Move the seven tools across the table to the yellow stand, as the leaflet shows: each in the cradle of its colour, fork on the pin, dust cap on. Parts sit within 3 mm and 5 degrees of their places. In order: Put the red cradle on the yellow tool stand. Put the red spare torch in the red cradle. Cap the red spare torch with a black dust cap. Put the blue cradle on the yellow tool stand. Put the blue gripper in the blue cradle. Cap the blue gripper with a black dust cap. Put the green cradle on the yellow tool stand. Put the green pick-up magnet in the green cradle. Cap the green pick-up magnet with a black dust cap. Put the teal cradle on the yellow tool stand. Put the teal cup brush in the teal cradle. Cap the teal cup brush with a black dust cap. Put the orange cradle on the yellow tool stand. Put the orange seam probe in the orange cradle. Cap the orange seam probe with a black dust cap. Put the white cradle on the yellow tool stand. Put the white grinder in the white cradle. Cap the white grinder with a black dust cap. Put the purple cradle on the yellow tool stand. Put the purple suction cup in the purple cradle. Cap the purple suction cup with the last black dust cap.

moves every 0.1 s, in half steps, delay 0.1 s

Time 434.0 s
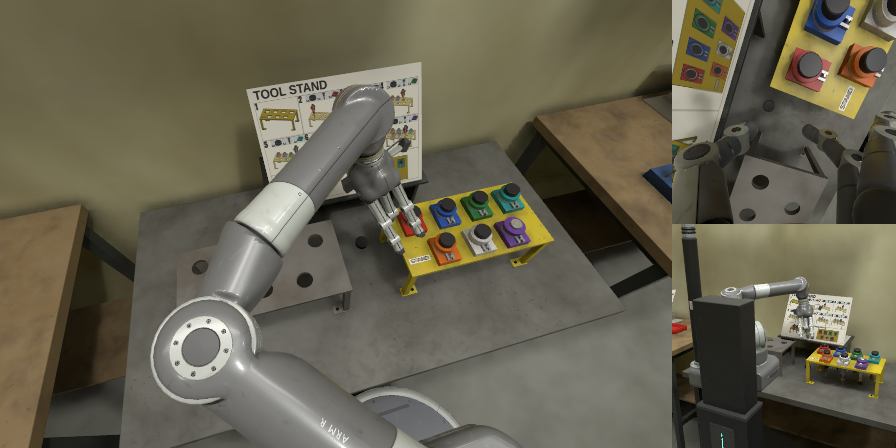C557 R520653358519598505551494414058t500453676i530619662m500535678r470625657e462596267

R495516502506526496500t500507498i500503497m500487497r500496504
R495518502506526496500t500505500i500505495m500501500r500499500
R494526499505520498500t500507499i500504497m500493499r500498502
R497538501t500503501i500503497m500507502r500502498
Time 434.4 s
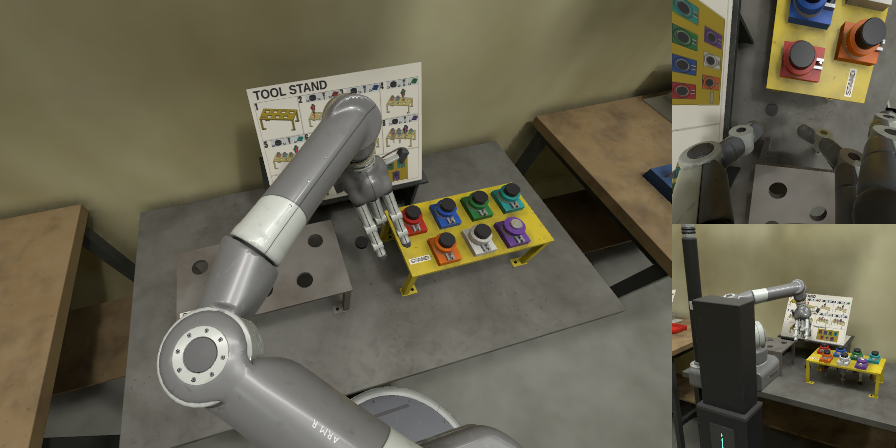C557 R518656358523597505531497405043t500461675i530618662m500527676r470623659e460604267

R498546504i500505496
R499548502i500504496m500506501e499540502
R500550500r500503497
R499548502500500500500
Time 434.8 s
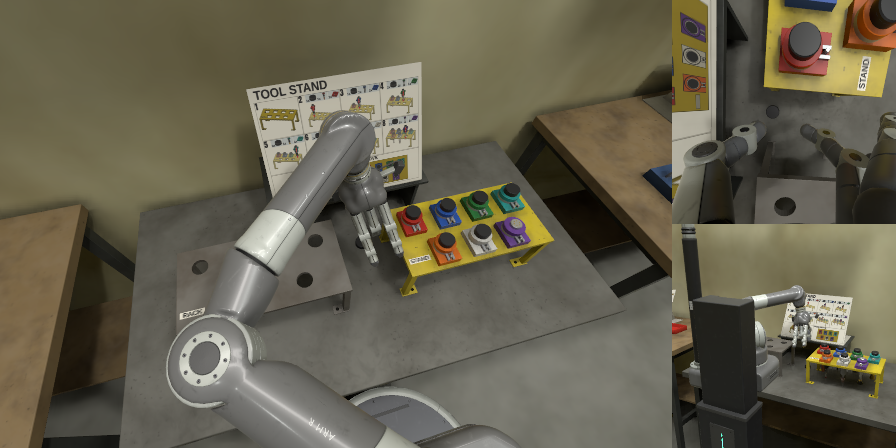C557 R518666359523597505528498404046t500463676i530623658m500533678r470622660e459612267

R499544502
R500544500
R499536497
R500524500
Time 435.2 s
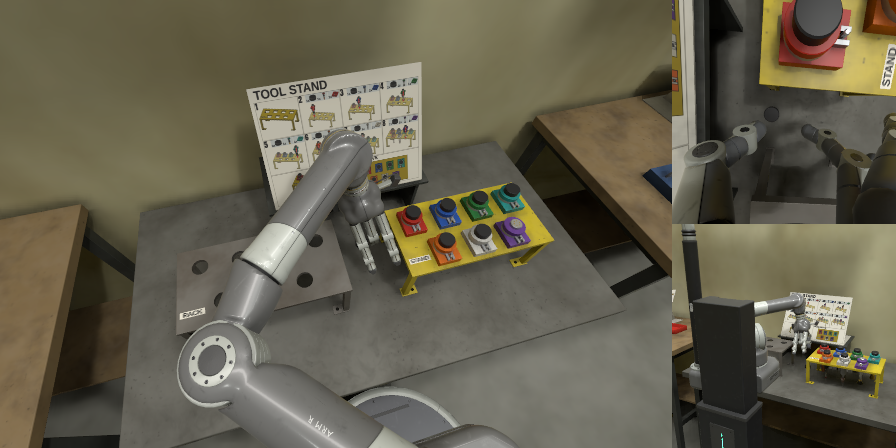C557 R518676359523597504528498404047t500463676i530625657m500534678r470622659e459619267

R500514500
hold
hold
R500500500
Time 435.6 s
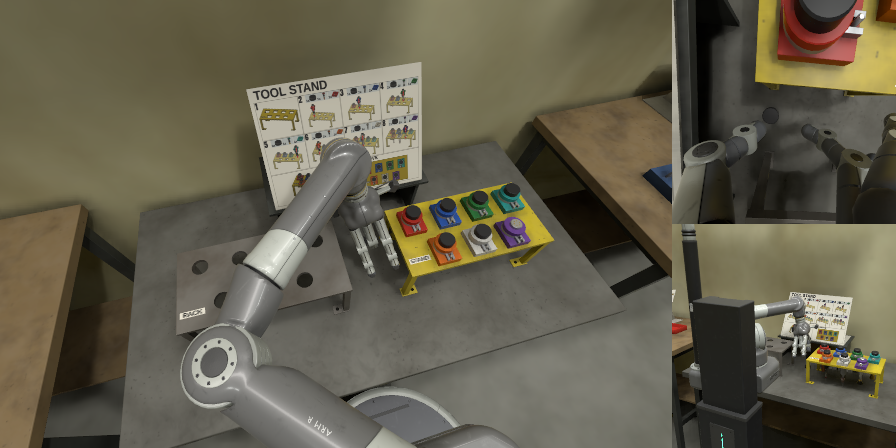C557 R518680359523597505528498404047t500464676i530625657m500534678r470622659e459622266

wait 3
R500502500
R499506502
R499510502
R500512500
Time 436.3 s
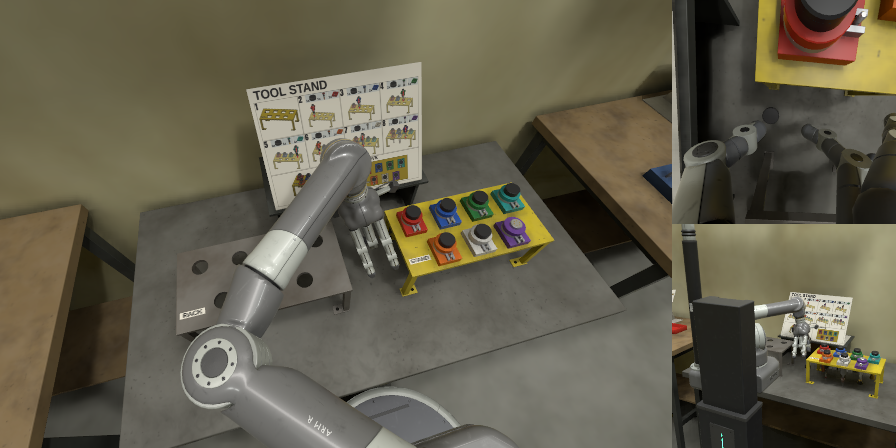C557 R518681359523597505528498404047t500464676i530625657m500534678r470622659e459622266

R500512500
R500512500
R500510500
R502510501
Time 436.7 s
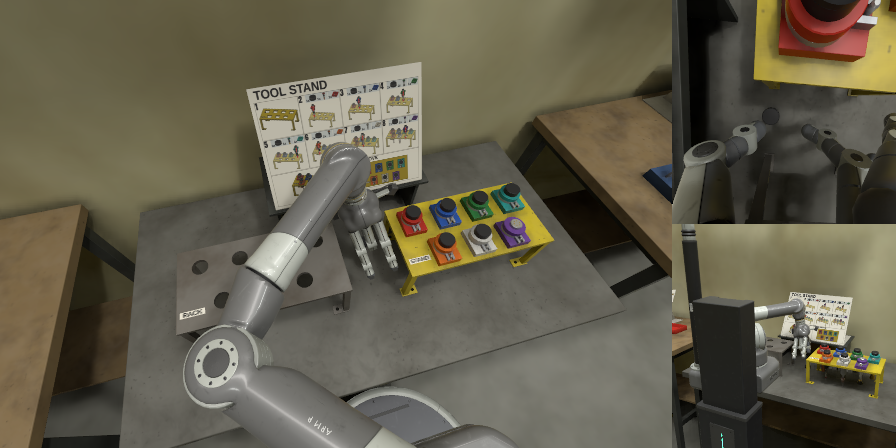C557 R517684359523597505528498404047t500464676i530625657m500534678r470622659e459624266

R500510500
R500510500
R500510500
R499510502
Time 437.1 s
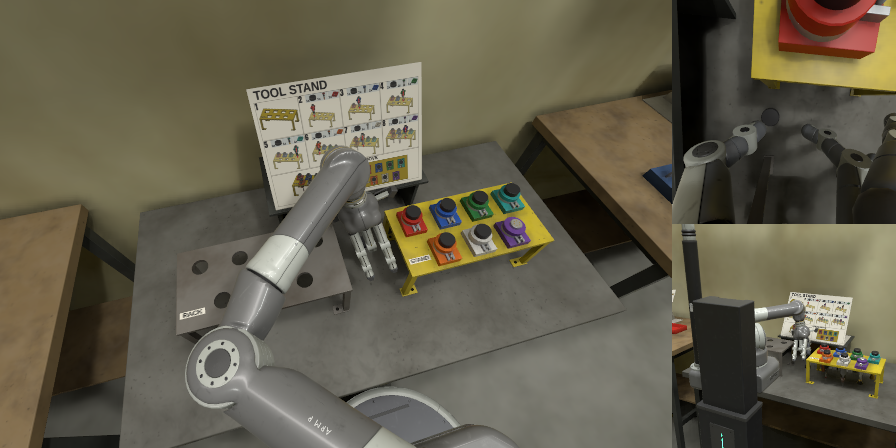C557 R517686359523597505528498404047t500464676i530625657m500534678r470622659e459625266

R499512502
R500512500
R500510500
R500510500
